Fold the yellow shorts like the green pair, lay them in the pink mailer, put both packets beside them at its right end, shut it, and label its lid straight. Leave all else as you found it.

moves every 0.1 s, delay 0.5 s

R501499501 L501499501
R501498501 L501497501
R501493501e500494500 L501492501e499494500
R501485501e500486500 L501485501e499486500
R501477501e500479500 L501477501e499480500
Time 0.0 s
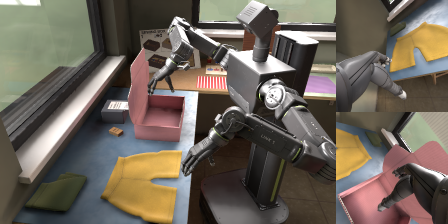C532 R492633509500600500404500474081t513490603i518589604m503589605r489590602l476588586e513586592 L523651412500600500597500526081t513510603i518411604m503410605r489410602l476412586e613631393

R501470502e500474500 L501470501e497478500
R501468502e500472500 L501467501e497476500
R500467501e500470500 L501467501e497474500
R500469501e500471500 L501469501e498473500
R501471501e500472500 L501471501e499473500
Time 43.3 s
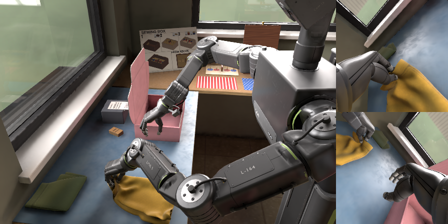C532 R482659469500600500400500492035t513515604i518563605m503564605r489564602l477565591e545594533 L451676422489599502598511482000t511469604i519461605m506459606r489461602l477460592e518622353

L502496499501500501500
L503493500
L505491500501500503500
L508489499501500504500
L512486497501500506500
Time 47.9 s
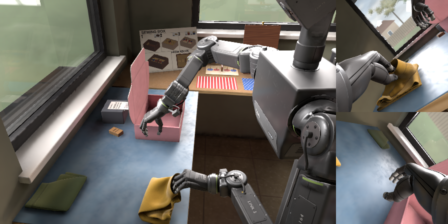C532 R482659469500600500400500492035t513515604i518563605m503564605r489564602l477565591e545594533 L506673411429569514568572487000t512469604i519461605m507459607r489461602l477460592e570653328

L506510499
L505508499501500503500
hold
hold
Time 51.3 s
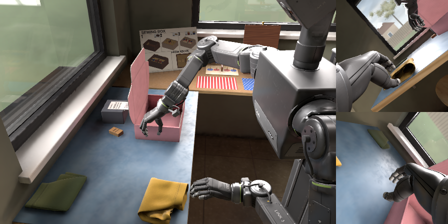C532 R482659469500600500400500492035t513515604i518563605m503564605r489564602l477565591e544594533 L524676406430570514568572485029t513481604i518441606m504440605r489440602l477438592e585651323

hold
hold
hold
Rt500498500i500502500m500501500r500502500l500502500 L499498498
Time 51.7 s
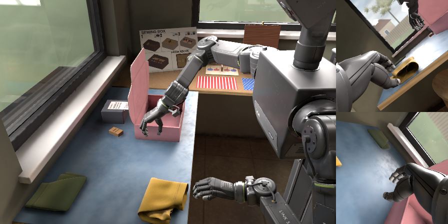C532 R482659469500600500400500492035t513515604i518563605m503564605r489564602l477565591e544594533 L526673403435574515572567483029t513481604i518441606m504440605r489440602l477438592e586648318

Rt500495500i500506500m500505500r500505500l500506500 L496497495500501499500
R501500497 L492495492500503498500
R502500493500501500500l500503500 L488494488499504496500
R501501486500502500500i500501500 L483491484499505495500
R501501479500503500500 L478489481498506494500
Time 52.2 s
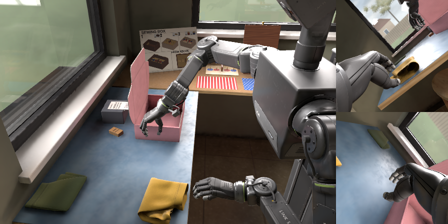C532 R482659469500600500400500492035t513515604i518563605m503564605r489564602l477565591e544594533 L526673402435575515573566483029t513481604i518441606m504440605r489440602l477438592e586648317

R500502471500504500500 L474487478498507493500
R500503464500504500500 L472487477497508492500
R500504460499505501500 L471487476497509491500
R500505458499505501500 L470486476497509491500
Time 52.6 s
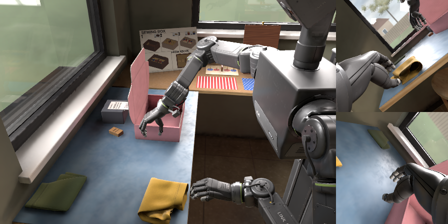C532 R483659468500600500400500493045t512511604i518569605m503568605r489569602l477571592e544594532 L523672400438577516574564481029t513481604i518441606m504440605r489440602l477438592e584646315

R501505458499506501500e465505466 L470487476497509491500
R503506458500506500500e463497463 L469487476497509492500
R502506459500506500500e462489459 L468489477496509492500
R500506460500505500500e464486456 L467490479496509492500
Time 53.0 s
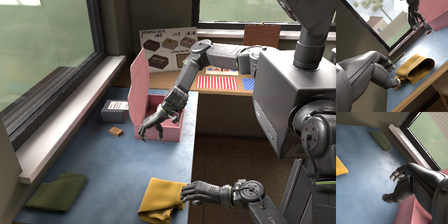C532 R482660459500600500400501497046t512510604i518569605m503569605r489569602l477571592e538596528 L515668393445582518577558473029t513481604i518441606m504440605r489440602l477438592e578639307

R499506460500505500500e466483453 L467491479496508491500
R499506460500505500500e468483449 L467490479496508491500
R500508458500505500500e470483444 L467488480495509492500
R501510456500505501500e473484441 L468488482495509492500
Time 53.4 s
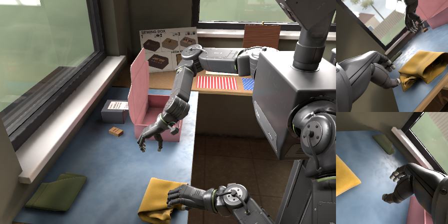C532 R482662446500600500400500503046t513510604i518569605m503569605r489569602l477571592e527599518 L505665386456587520579549463029t513481604i518441606m504440605r489440602l477438592e571628299

R501512457500505501500e478486440 L468487483495510492500
R502514459500505500500e482487440 L468488484494509492500
R503516463500505500500e487492444 L468488484494509492500
R503517468500504500500 L470489486494509492500
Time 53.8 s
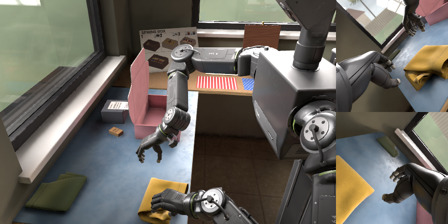C532 R482665433500600500400500509046t513510604i518569605m503569605r489569602l477571592e516594504 L495663379466592520579539454029t513481604i518441606m504440605r489440602l477438592e564618295

R502516475500504501500 L474487488495508493500
R501517482 L479489490496507495500
R501515488500502500500 L484491494497505496500
R501512492 L489494497
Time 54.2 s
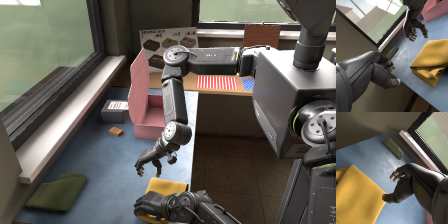C532 R482669419500600500401500515046t513510604i518569605m503569605r489569602l477571592e508589485 L485660374476596517577529443029t513481604i518441606m504440605r489440602l477438592e557608294

R501507496500501500500 L493496499499502498500
R501503498
hold
hold
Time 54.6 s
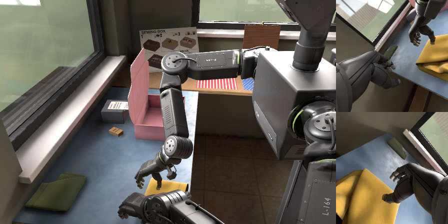C532 R482674411500600500402500519046t513510604i518569605m503569605r489569602l477571592e506591473 L477657369485598513574520435029t513481604i518441606m504440605r489440602l477438592e550601295

hold
hold
hold
hold
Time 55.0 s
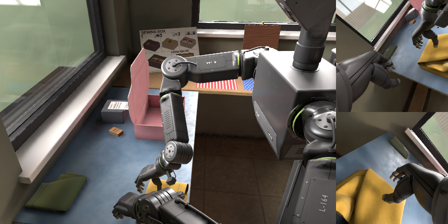C532 R482677409500600500402500520046t513510604i518569605m503569605r489569602l477571592e506593470 L474656368487598512572518433029t513481604i518441606m504440605r489440602l477438592e548600296

R501500503 L501500502
hold
hold
L501499502
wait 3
R500501501
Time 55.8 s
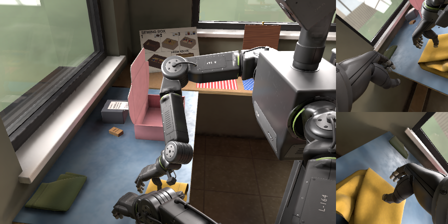C532 R482677410500600500402500520046t513510604i518569605m503569605r489569602l477571592e506593470 L474656369487598512572518433029t513481604i518441606m504440605r489440602l477438592e548600296

R498505501
R498510501
R497513501
R498514501
R499513501
R500510501
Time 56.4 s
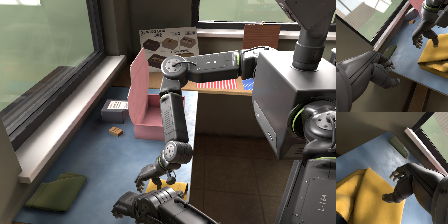C532 R482677410500600500402500520046t513510604i518569605m503569605r489569602l477571592e506593470 L474656369487598512572518433029t513481604i518441606m504440605r489440602l477438592e547600296

R501507501
R501505501
R501504501
hold
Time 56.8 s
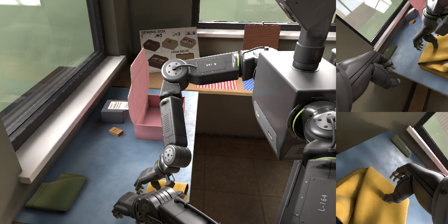C532 R481681410500600500402500520046t513510604i518569605m503569605r489569602l477571592e507596469 L474656369487598512572518433029t513481604i518441606m504440605r489440602l477438592e547600296

hold
hold
Rt501499501
hold
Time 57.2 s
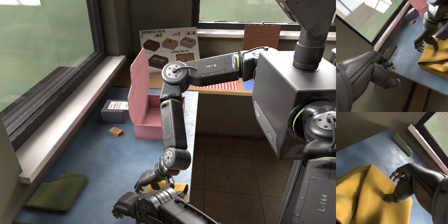C532 R481684410500600500402500520046t512510604i518569605m503569605r489569602l477571592e507598469 L474656369487598512572518433029t513481604i518441606m504440605r489440602l477438592e547600296

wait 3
Rt501503500i500496500m500496500r500496500l500495500
R503502501t500504500i500495500m500495500r500495500l500494500
R504502501t500504500i500495500m500495500r500495500l500495500
R505502500t500504500i500495500m500495500r500495500l500495500
R505502500t500505500i500495500m500495500r500495500l500495500
R505502500i500495500m500495500r500495500l500495500
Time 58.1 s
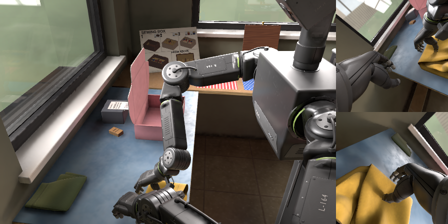C532 R481684410500600500402500520046t512510605i518569605m503568605r489569602l477570592e507598469 L474656369487598512572518433029t513481604i518441606m504440605r489440602l477438592e547600296

R505502500t501505500i500495500m500494500r500495500l500495500
R505502500t501505500i500494500m500494500r500495500l500495500
R505502500t501505500i500494500m500494500r500495500l500495500
R505502500t501505500i500494500m500494500r500495500l500495500
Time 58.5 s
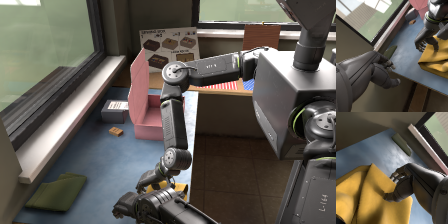C532 R482684410500600500402500520036t512514605i518562605m503562606r489562602l477563592e507598469 L474656369487598512572518433029t513481604i518441606m504440605r489440602l477438592e547600296

R505502500t500506500i500493499m500493499r500495500l500495500
Rt500506500i500492499m500493499r500495500l500495500
Rt500507500i500492499m500492499r500494500l500495500
Rt501502500i500493500m500494499r500494500l500495500
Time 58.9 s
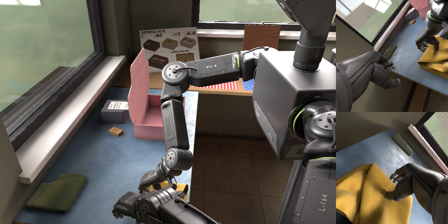C532 R483684410500600500402500520026t512518605i518557606m503556606r489556602l477557592e507598468 L474656369487598512572518433029t513481604i518441606m504440605r489440602l477438592e547600296

Ri500492499m500497498r500494499l500495500
R503502501i500491499r500493499l500495500
Rt501507499i500494498m500496498r500493499l501495500
Rt501512498i499493497m500495499
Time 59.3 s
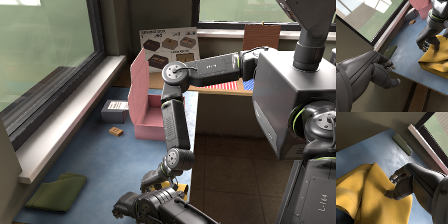C532 R484684409500600500402500520019t512520605i518552606m503552607r489551603l477551592e507598468 L474656369487598512572518433029t513481604i518441606m504440605r489440602l477438592e547600296

Rt501516496i499491496m501495499
Rt501516496i499493497m501495499r501497500l500498500
Rr501497500l500498500
Ri500494498m500496499
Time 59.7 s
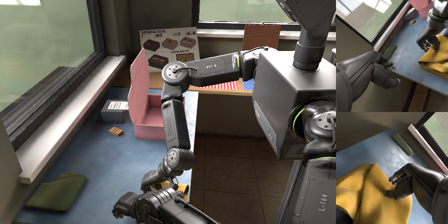C532 R484683409500600500402500520017t512519605i518548607m503550605r489545603l476544592e507598468 L474656369487598512572518433029t513481604i518441606m504440605r489440602l477438592e547600296

Rt502515497
Rm500496499
Rt502515496i499494497
Rt502516496i499493497m500495498
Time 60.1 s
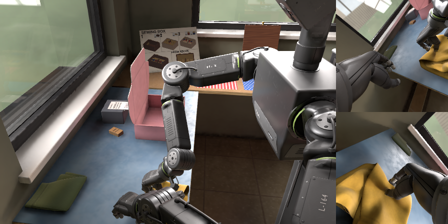C532 R484683409500600500402500520007t512524605i517542605m504545605r489541603l477541592e507598468 L474656369487598512572518433029t513481604i518441606m504440605r489440602l477438592e547600296

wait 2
Ri499494498
R501499501t502520494i499492497m501494498
R502498500t504530488i498486493m501491496
R503497500t505536483i497482491m501489495
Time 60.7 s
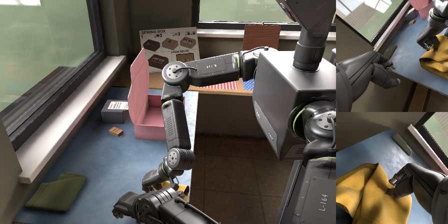C532 R484683409500600500402500520006t512524605i518541605m503544605r489541603l477540592e507598468 L474656369487598512572518433029t513481604i518441606m504440605r489440602l477438592e547600296

R504493500t505536483
R505487500
R507481500499500501500i497481490
R508476501499499501500e498480501
R510472503500499501500t505535482m498489494e497469499
R509468505
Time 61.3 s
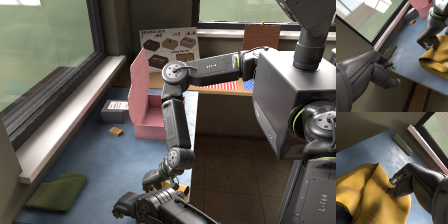C532 R485683409500600500402500520003t512527605i518542605m505543605r489541603l477540592e507598468 L474656369487598512572518433029t513481604i518441606m504440605r489440602l477438592e547600296

R507466506500499501500e499462501
R505465508i497480490e501461502
R503465512r500498499
R503466515501499501500
